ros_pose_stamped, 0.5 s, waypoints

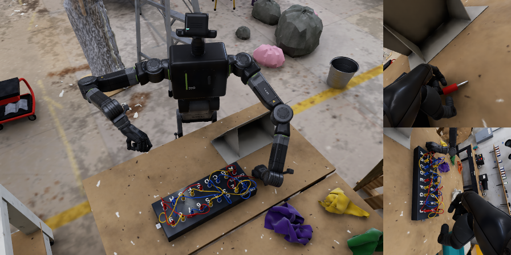R 435 -302 334, 41 -11 -91, 25 97 0, 16, tips 17 25 106, 17 69 108, 6 43 74, -10 41 66, -22 39 60. L 433 299 11, -2 7 -100, 97 23 -1, 16, tips 17 -25 107, 18 -67 108, 6 -44 74, -10 -40 66, -21 -39 59. Base. Camera 1167 -92 1365, -64 2 -77, 7 100 -3
right_pose: {position: {x: 0.4348, y: -0.3018, z: 0.3343}, orientation: {x: 0.125, y: 0.968, z: -0.028, w: 0.216}}
right_gripper: {position: 0.0162}
right_thumb: {thumb_x: 0.0173, thumb_y: 0.0250, thumb_z: 0.1063}
right_index: {index_x: 0.0169, index_y: 0.0694, index_z: 0.1080}
right_middle: {middle_x: 0.0057, middle_y: 0.0431, middle_z: 0.0744}
right_ring: {ring_x: -0.0099, ring_y: 0.0406, ring_z: 0.0658}
right_little: {little_x: -0.0216, little_y: 0.0393, little_z: 0.0597}
left_pose: {position: {x: 0.4335, y: 0.2994, z: 0.0106}, orientation: {x: -0.621, y: -0.783, z: -0.020, w: 0.030}}
left_gripper: {position: 0.0156}
left_thumb: {thumb_x: 0.0171, thumb_y: -0.0250, thumb_z: 0.1068}
left_index: {index_x: 0.0177, index_y: -0.0675, index_z: 0.1082}
left_middle: {middle_x: 0.0061, middle_y: -0.0438, middle_z: 0.0738}
left_ring: {ring_x: -0.0099, ring_y: -0.0399, ring_z: 0.0661}
left_little: {little_x: -0.0210, little_y: -0.0393, little_z: 0.0595}
base: {forward: 0.0000, left: 0.0000, turn_left: 0.000}

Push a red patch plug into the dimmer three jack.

right_pose: {position: {x: 0.4346, y: -0.3015, z: 0.3344}, orientation: {x: 0.125, y: 0.968, z: -0.028, w: 0.216}}
right_gripper: {position: 0.0164}
right_index: {index_x: 0.0172, index_y: 0.0703, index_z: 0.1073}
right_middle: {middle_x: 0.0057, middle_y: 0.0433, middle_z: 0.0740}
right_ring: {ring_x: -0.0099, ring_y: 0.0406, ring_z: 0.0657}
right_little: {little_x: -0.0215, little_y: 0.0394, little_z: 0.0595}
left_pose: {position: {x: 0.4337, y: 0.2994, z: 0.0112}, orientation: {x: -0.613, y: -0.789, z: -0.021, w: 0.027}}
left_gripper: {position: 0.0108}
left_thumb: {thumb_x: 0.0171, thumb_y: -0.0286, thumb_z: 0.1060}
left_index: {index_x: 0.0176, index_y: -0.0623, index_z: 0.1076}
left_middle: {middle_x: 0.0066, middle_y: -0.0435, middle_z: 0.0742}
left_ring: {ring_x: -0.0099, ring_y: -0.0404, ring_z: 0.0663}
left_little: {little_x: -0.0208, little_y: -0.0394, little_z: 0.0594}
base: {forward: 0.0001, left: 0.0000, turn_left: 0.000}
